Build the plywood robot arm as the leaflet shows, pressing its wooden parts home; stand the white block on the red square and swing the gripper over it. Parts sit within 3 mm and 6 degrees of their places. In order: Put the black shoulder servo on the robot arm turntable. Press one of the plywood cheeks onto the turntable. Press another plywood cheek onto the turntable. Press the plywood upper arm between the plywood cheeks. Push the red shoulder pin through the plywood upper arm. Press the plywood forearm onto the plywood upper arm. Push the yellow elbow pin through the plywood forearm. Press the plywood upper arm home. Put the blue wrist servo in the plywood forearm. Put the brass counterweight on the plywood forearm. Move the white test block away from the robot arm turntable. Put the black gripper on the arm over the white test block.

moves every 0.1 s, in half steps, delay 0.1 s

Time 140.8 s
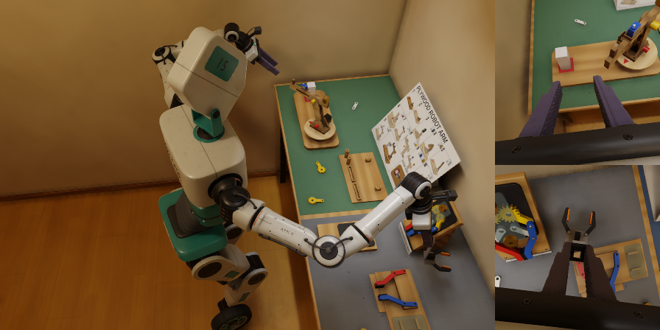C551 R627800411534593486476494403020e546767385 L519791619567574506509500400050e403764608

R417424531495468509500
R424422540495462509500e490460489
R429420550496456507500e489442491
R435420559497450508500e491434499
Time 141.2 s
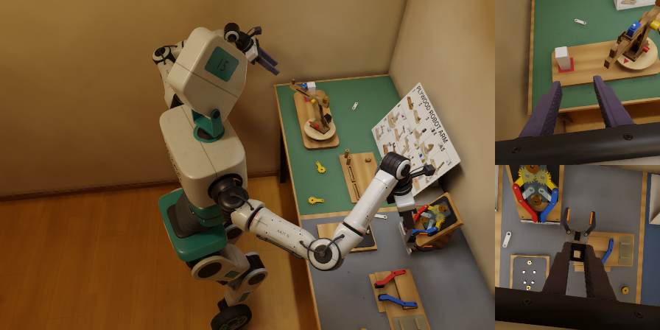C551 R610783418534594490503488401020e542761380 L519791619567574506509500400050e403764608

R445422567499444509500e495436509
R455426576502438508500e497438517
R471434581503436507500e500440526
R486442583504438505500e502442534
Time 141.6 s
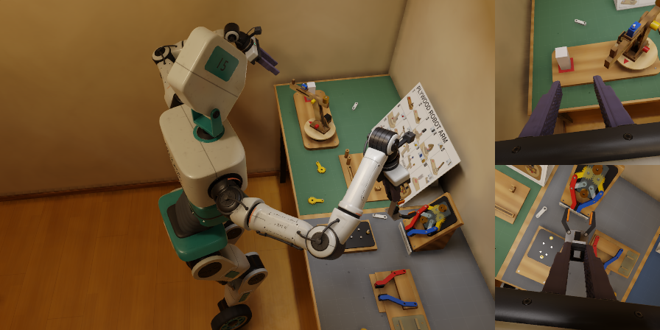C551 R599766433530595504546489412020e541747381 L519791619567574506509500400050e403764608

R502454588508438503500e509452543
R517464595511440502500e519468557
R529474601513440501500
R536484605513442501500
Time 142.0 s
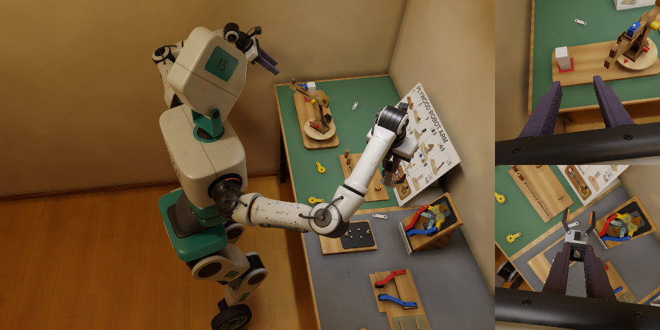C551 R600757453520595522581496442020e543736392 L519791619567574506509500400050e403764608

R534490594512452500500
R525492574508464498500
R514496549507476497500
R508498526504486498500
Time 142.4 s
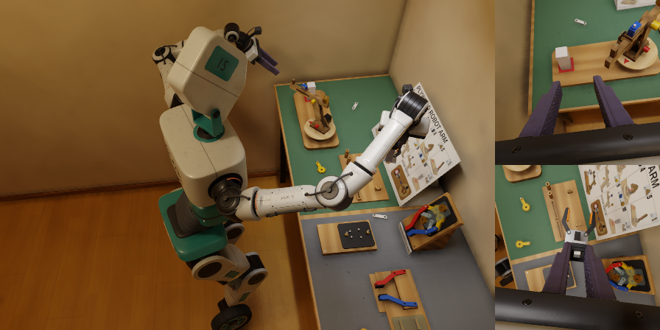C551 R606754472510593534596500472020e549733411 L519791619567574506509500400050e403764608

R505498510503494499500
hold
R500500500
hold
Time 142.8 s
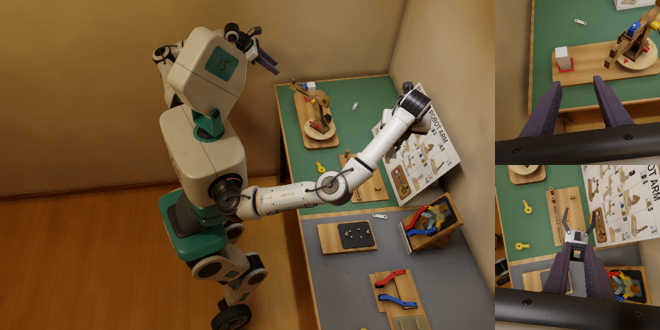C551 R607754475509593536597500477020e549733415 L519791619567574506509500400050e403764608

B501500501
B506500509
B515500525
R501502506 L501502503 B526501541
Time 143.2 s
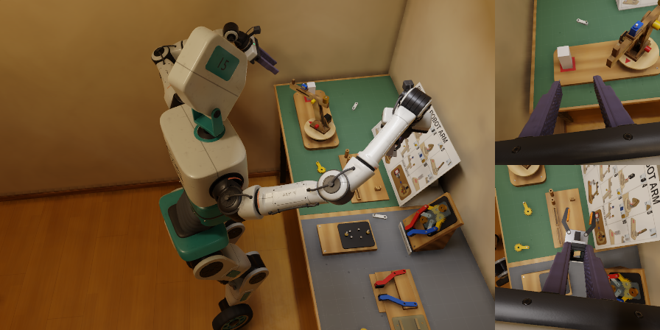C551 R608754478508593537598500478020e551733416 L518791621567574507511500401050e402764608

L501504503 B534502554
L499504502 B538502562
R499498502 B540502564
R500498500501500498500 B538502561
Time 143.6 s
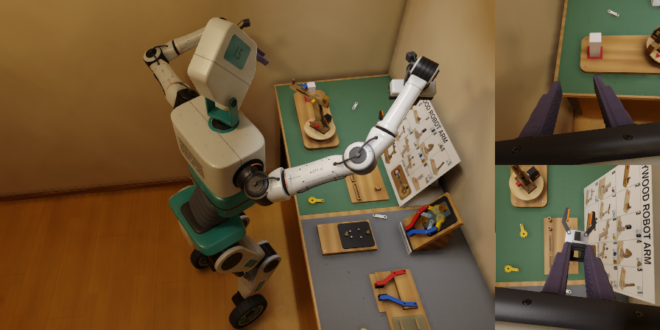C551 R618754515501593537600500495020e570733440 L505791639564574519528500404050e394764606

B533502553
B525501541
R498496496 L498498499 B515501525
B504500510
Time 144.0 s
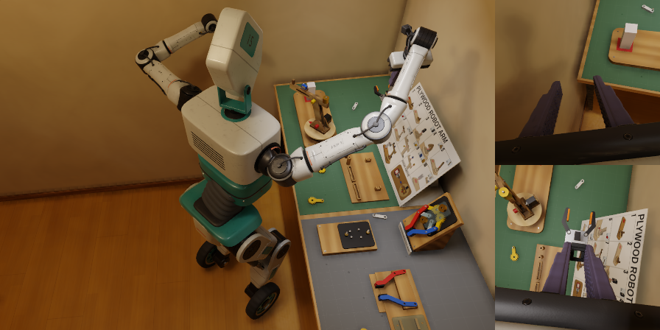C551 R622755547496593537599500510020e587733469 L491792653561574528542500409050e386764604

R500496493 L502498497 B495500508
L502496497 B489500518
R497498501 L497498501 B484500532
B479499544
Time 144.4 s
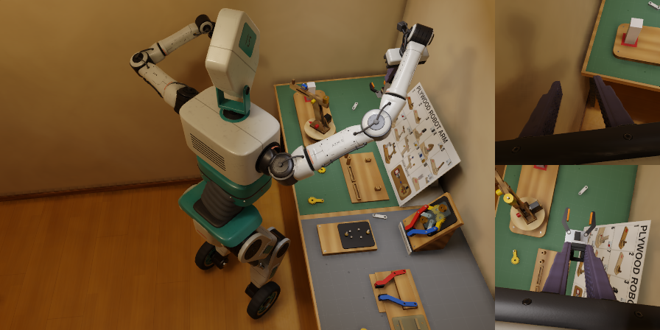C551 R618754551494593538599500515020e588733473 L483791652559574531546500411050e381764600

R496500502 B474499553
L497498498 B470498561
R499498502 B467498568
B464497572
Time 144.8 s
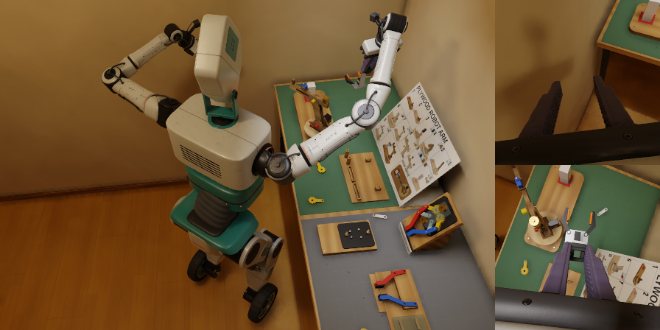C551 R597754568488593536595500532020e582733484 L446791643553574540560500420050e357764576

B463497574
B463497575
B465498574
R500500500 B466498569
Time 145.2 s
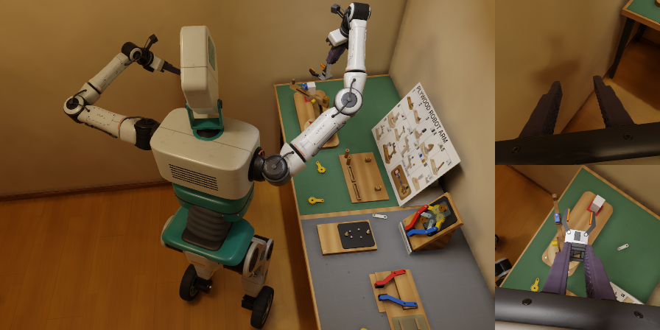C551 R566754583480593532585500553020e570733498 L402791621543574552577500436050e331764536

B469498563
B473498556
B477499547
R503502502 B482500536
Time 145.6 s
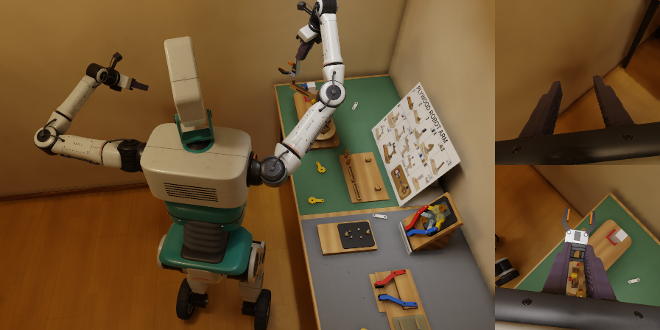C551 R539754589475593528574500568020e558733507 L370791596533574559588500452050e316764497

R503500499 L502500501 B488500524
L503500502 B495500512
R504502500 L505500503
hold
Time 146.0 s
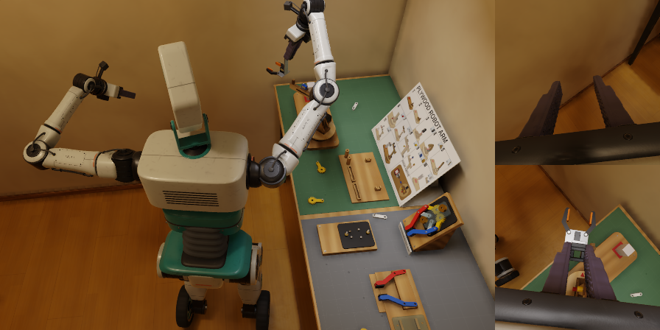C551 R530754590473593526569500572020e553733510 L361791587529574561591500457050e312764481

hold
L500500500
hold
hold
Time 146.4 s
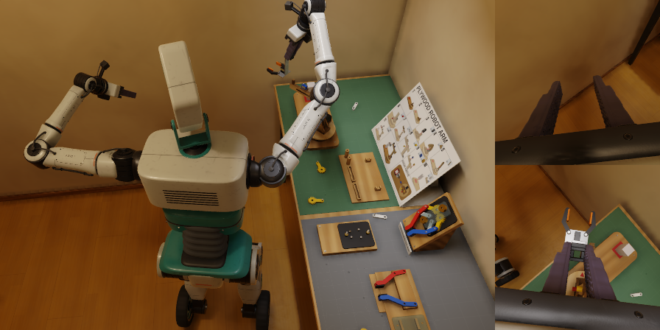C551 R530754590473593526569500572020e553733510 L361791587529574561590500457050e312764481

hold
R491512506
R484528514
R480554518
R476576520
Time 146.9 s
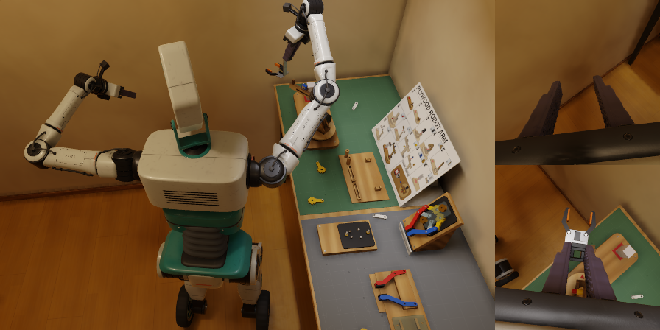C551 R528757592473593526569500572020e553735511 L361791587529574561590500457050e312764481

R474584524
R476582527
R492580528
R514574530
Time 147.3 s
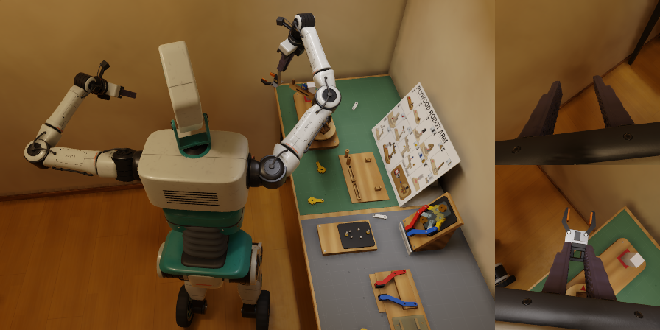C551 R523775597473593526569500572020e556744513 L361791587529574561590500457050e312764481

R538556526
R551536520
R545520511501500498500
R531512507
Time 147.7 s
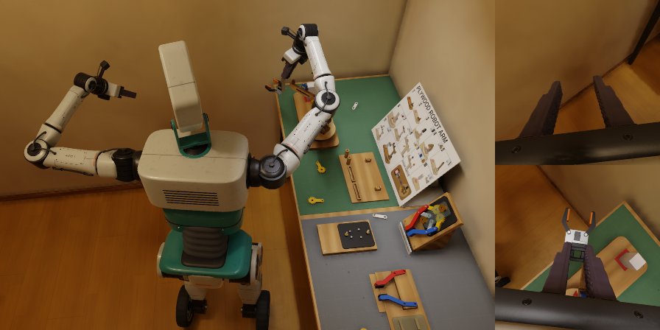C551 R529788603473593526569500572020e556749514 L361791587529574561590500457050e312764481

R518506504
R510502504
hold
R500500500
